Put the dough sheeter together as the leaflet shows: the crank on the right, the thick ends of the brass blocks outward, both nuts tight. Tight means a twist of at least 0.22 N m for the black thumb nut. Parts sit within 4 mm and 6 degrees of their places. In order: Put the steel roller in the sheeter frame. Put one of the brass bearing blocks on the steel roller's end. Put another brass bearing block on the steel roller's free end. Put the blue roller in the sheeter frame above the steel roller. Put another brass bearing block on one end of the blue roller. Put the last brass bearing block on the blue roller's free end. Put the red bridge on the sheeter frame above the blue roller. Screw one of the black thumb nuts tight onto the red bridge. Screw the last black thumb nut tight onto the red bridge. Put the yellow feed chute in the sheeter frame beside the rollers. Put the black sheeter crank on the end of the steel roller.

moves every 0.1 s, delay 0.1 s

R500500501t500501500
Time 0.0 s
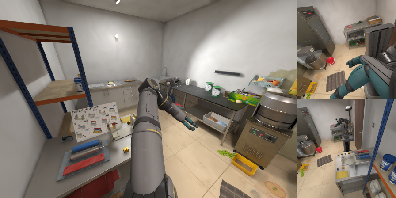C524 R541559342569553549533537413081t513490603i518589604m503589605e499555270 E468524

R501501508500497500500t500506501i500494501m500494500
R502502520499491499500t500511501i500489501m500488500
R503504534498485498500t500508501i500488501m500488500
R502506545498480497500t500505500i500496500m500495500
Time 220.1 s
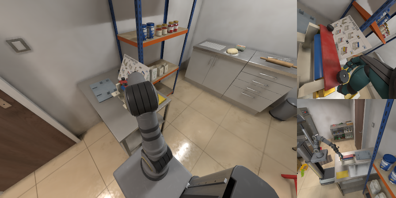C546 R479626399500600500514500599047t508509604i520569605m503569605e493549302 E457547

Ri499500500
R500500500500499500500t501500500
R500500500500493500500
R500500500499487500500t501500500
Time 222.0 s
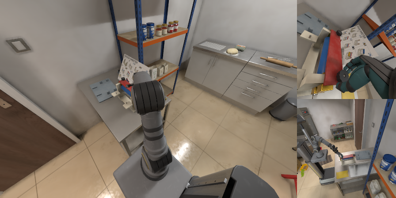C546 R479626399500600500490500599035t513514605i518562605m503562605e498548302 E457547

Rt500505500i500496500m500495500
Rt500502500i500501500m500499500
Rt501512497i500492498m500496498
Rt502525492i499484495m500492497
Rt503533486i499478492m500488495
Rt503532487
Rt503532487i499477492m501487496
hold
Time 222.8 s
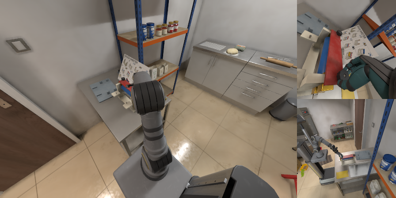C546 R479626399500600500490500599025t513520604i518558605m502558605e498548302 E457547

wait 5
R501500500
hold
hold
R502500501499507500500
R502500501499515500500
R502500501499521500500
R502500501500522500500
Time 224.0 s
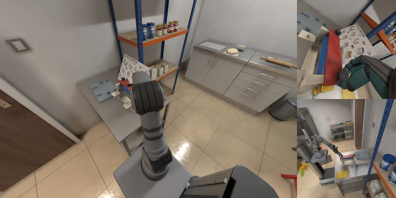C546 R479626399500600500496500600025t513520604i518558605m503558605e497548302 E457547

R503500501500523500500
R503500501500523500500
R504500501500523499500
R504499500500523499500t511533486i498480492m500487494
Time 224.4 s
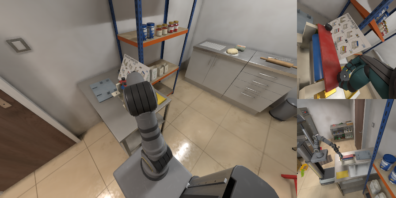C546 R479626399499600500522500598025t507520604i519556605m503558605e492549302 E457547

R505499500500523499500
R505499500500523500500t515533486
R504499500500517500500
Rt518533487
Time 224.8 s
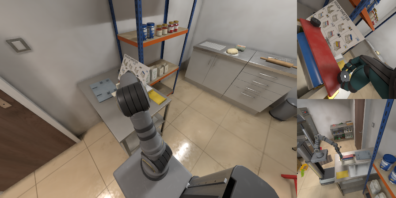C546 R479626399500600500546500589023t503521603i521555605m503558605e487551303 E457547

hold
Rt520533486
hold
Rt514526492i496484494m500490496
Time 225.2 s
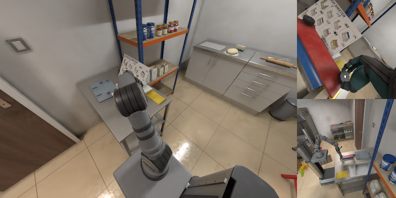C546 R478626399500600501552500586023t503521603i521554604m503558605e485552304 E457547

Rt506509499i498495499m500496499
Rt499500500i500501500m500501500
Rt500499500i500501500m500501500
Rt500499500i500501500m500502500
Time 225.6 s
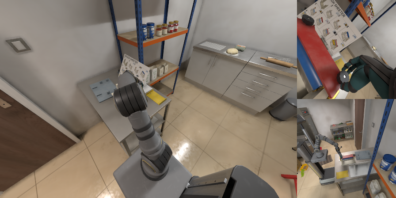C546 R479626399500600500553500585027t503518604i522556605m503559605e485552304 E457547

Rt500499500i500501500m500503500
R501500500t502494500i500505500m500506500
Rt506489500i500513500m500510500
Rt507492500i497511500m500507500
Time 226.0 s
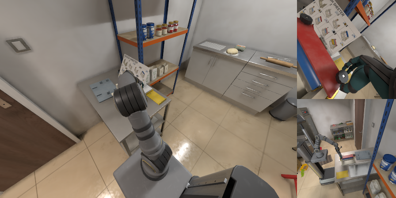C546 R479626399500600500553500585035t504515604i522560605m503564605e485552304 E457547

Rt506497500i497506500m500503500
Rt504500501i497501500
Rt503501501
hold
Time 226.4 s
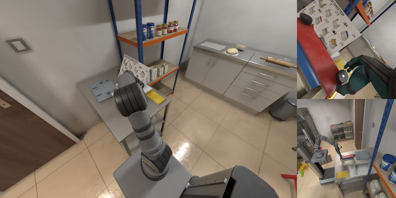C546 R479626399500600500553500585047t511509604i518569605m503569605e485552304 E457547

hold
R500498500
R500491500
R501480501500499500500
R505467501500496497500
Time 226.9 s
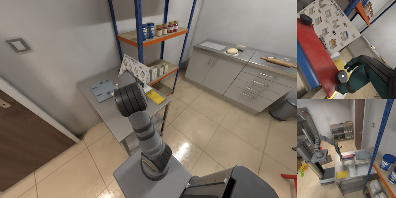C546 R479625399500600500553500585046t512510605i518569605m503569605e485552303 E457547

R510460502501493495500
R517469503501488491500
R522484504502484489500
R525501505502482488500
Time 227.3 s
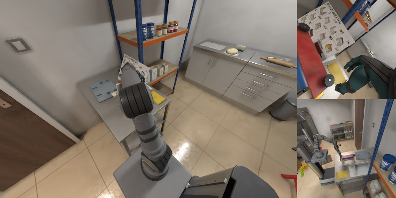C546 R483613400507600502544495589046t512510605i518569605m503569605e489549301 E457547

R525510504502482488500
R523515503502483489500
R520516503502485490500
R519516503502486491500
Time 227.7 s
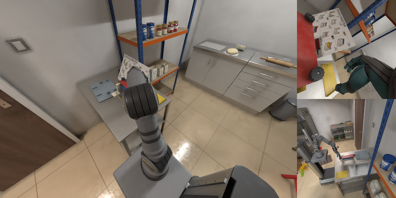C546 R492616401520598507523488597046t512510605i518569605m503569605e493548299 E457547

R519517504502487492500
R523521504502484493500
R528526504503481495500
R533529504503479497500
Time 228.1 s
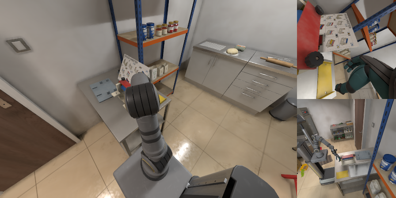C546 R500623403528595514504485599046t512510605i518569605m503569605e494548299 E457547

R535530504503479499500
R533527505504480501500
R530524505504482503500e531504518
R528523504504483505500e527507520
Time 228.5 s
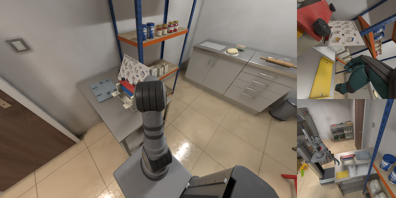C546 R511633404524594524479481596046t512510605i518569605m503569605e500549304 E457547

R529525504503482507500e523511525
R532528505502480509500
R535529505502480510500
R535529505502480511500
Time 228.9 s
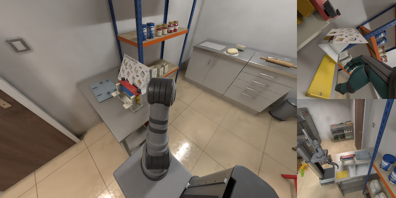C546 R521642406510594532460475588046t512510605i518569605m503569605e508552312 E457547

R534528505502481512500
R533527505502481513500
R533527505501481513500
R530525505501483513500
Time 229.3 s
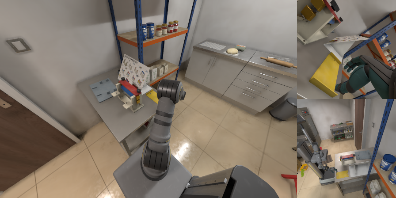C546 R533652408489594533445466577046t512510605i518569605m503569605e519563325 E457547

R525521504501486511500
R517515503501490509500
R509508501
hold
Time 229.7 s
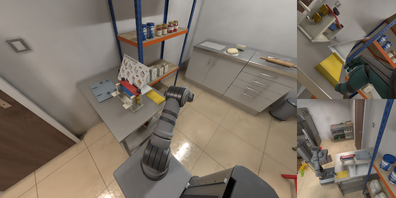C546 R540659409472591531438458567046t512510605i518569605m503569605e530578333 E457547

hold
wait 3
R499499501
R498499501
hold
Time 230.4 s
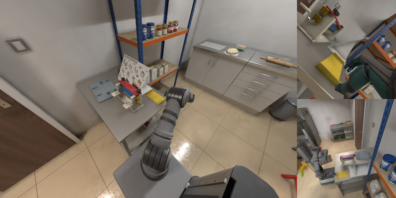C546 R541659409471591531438458566046t512510605i518569605m503569605e531580334 E457547

hold
hold
R497507503t500501500i500498500m500498500
R494515505500499500500t500507500i500493500m500493500
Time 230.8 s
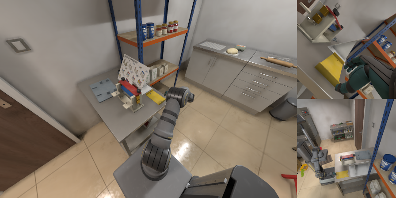C546 R541659409471591531438458566046t512510605i518569605m503568605e531580334 E457547

R490524508t500512500i500488500m500488500
R489528509t500511500i500489500
R491526509t501508498i499495499m500497499
R493521507t500501500i500499500m500498500
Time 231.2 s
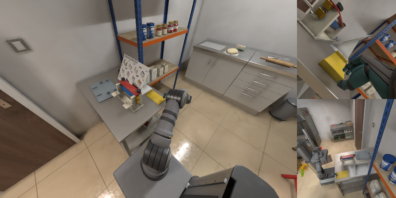C546 R538667412470591530437458566024t512521605i518557605m503557605e531585336 E457547

R496512504t500503499i500498500
Rt501515496i500490498m500494499
R499501500t500501500i500499500m500499500
Rt501510498i499494499m500496499
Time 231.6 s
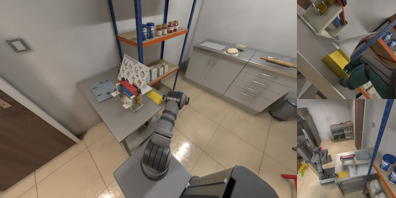C546 R536671413470591531437458566011t513529603i518551604m503554605e532589338 E457547

Rt500493502i500505501m500502501
Rt500497502i500501501m500499501
Rt499499502i500498501m500496501
Rt500503500i500496500
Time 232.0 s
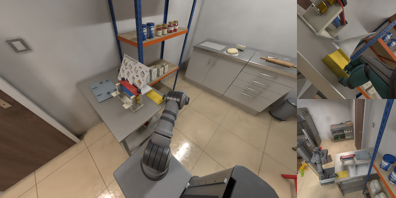C546 R536671413471591531438458566015t513526604i518553605m503554605e532589338 E457547

Rt500506500i500495500m500494500
Rt500506500i500495500m500494500
Ri500495500m500494500
Rt500505500i500494500m500494500
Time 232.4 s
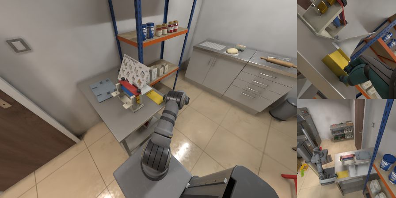C546 R536671413471591531438458566003t513532605i518547606m503547606e532589338 E457547

Rt500503499i500498499m500498499
Rt501507497i500496498m501497498
Rt501510496i500494497m501497497
hold
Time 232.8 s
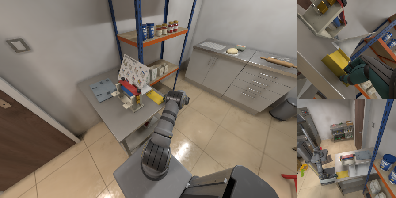C546 R536671413471591530438458566000t513533605i518546605m503546606e532589338 E457547

Rt501510497i499494498m500495498
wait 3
R500497500502500502500
R500494500503500503500
R500489500503500503500
R499485500503500502500
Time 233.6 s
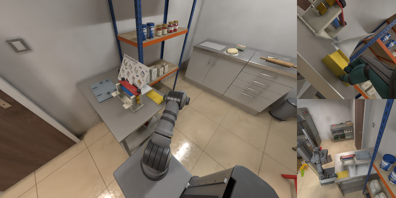C546 R536670413469589532438455565000t513533605i517546606m503545606e532589337 E457547

R499484500
R499485500501500501500
R500489500
hold
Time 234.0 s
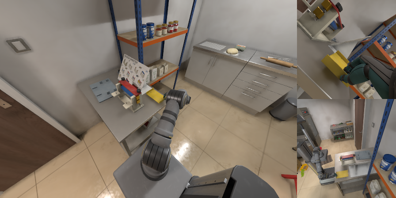C546 R536665413468588534439453564000t513533605i517546606m503545606e532586336 E457547

hold
hold
R499486498
R498472495
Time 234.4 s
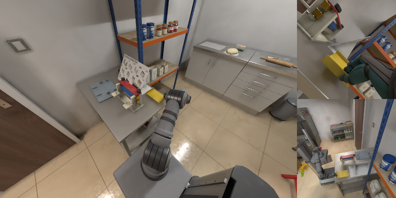C546 R536664413467588534439453564000t513533605i517546606m503545606e532586336 E457547

R496454492
R494445489
R492439487
R490437485
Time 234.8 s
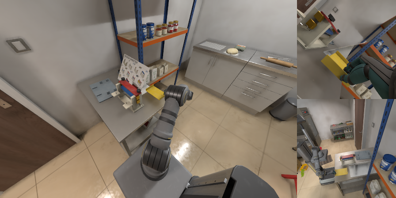C546 R535649411468588534439453564000t513533605i517546606m503545606e529576332 E457547

R487438484
R484439483
R478441481
R473445479
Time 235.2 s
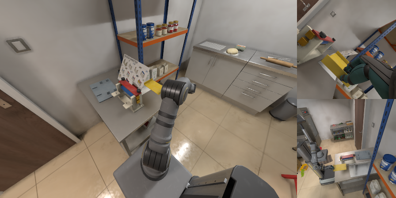C546 R531627405468588534439453564000t513533605i517546606m503545606e523562322 E457547

R467452477
R463462477500499501500
R465474480
R469484484
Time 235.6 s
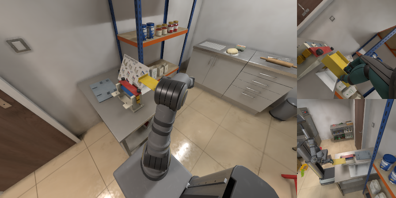C546 R520611397467588534439453564000t513533605i517546606m503545606e515551308 E457547

R469490485500499501500
R464493484
R455494480
R447496477500500501500
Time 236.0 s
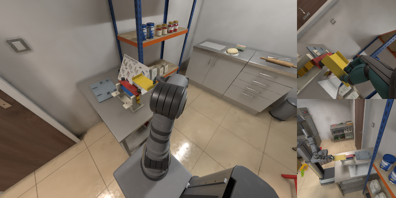C546 R508608391467588534439452563000t513533605i517546606m503545606e511547298 E457547

R441500476500499502500
R439504477
R441508480
R445510483
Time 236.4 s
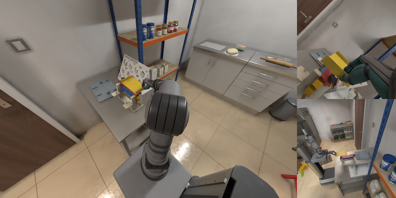C546 R488608383465587534440451563000t513533605i517546606m503545606e508544286 E457547

R454510486
R462510490500499501500
R465512491
R462517492
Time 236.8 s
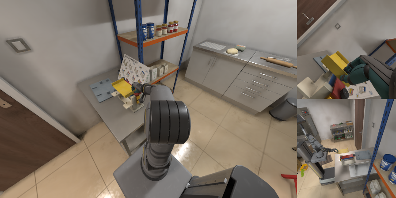C546 R472612378465587534440451563000t513533605i517546606m503545606e507544280 E457547

R457526494501500501500
R455534497
R462544503
R473548509
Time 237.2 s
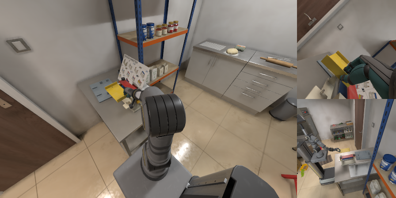C546 R457621376464587534440450562000t513533605i517546606m503545606e506544285 E457547

R486544513
R496534512
R500520508
hold
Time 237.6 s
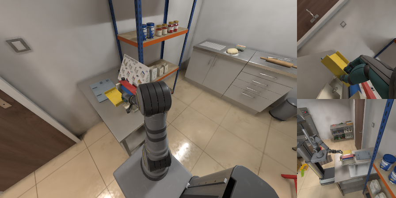C546 R452636379464587534440450562000t513533605i517546606m503545606e501547300 E457547

hold
hold
hold
hold
R501499501
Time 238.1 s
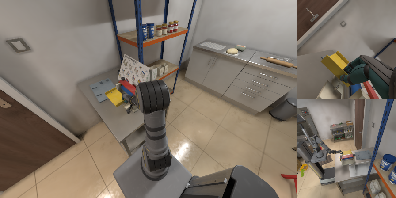C546 R452637380464587534440450562000t513533605i517546606m503545606e501548303 E457547

hold
hold
hold
R504504503499499502500
R509508507499499504500e505505515
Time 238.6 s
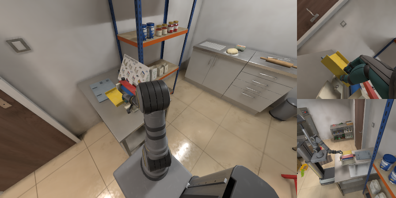C546 R452637380464587534440450562000t513533605i517546606m503545606e501548303 E457547

R513510511499499504500
R514508513
R514506513
R513505512
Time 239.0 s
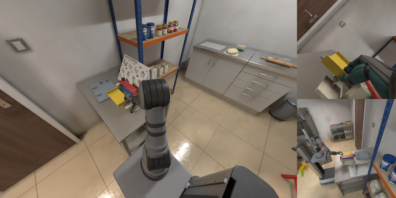C546 R456640383460586533441449562000t513533605i517546606m503545606e502550308 E457547

R509503509
hold
hold
hold
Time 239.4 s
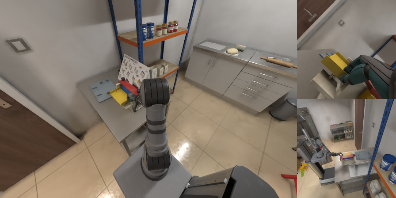C546 R459641386460586533441449562000t513533605i517546606m503545606e503552311 E457547

R501501501499499500500
R501503502
R501503502499499500500
R500502501
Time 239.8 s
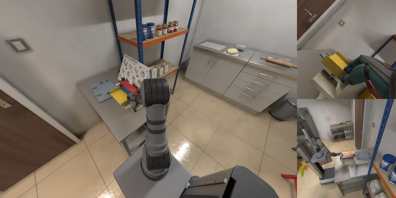C546 R460641386460586532440449562000t513533605i517546606m503545606e503552311 E457547

R500502500
R500503500
R500504500
R500504500
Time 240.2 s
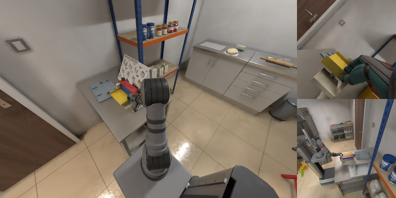C546 R460642386460586532440449562000t513533605i517546606m503545606e503552312 E457547

R500504500
R500504501
R500503501
hold
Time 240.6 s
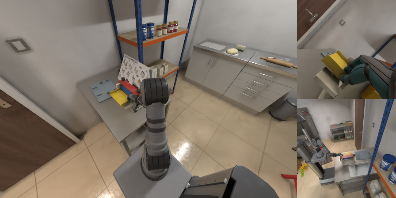C546 R460644386460586532440449562000t513533605i517546606m503545606e503553314 E457547

hold
hold
R500503501
R500506500501500499500
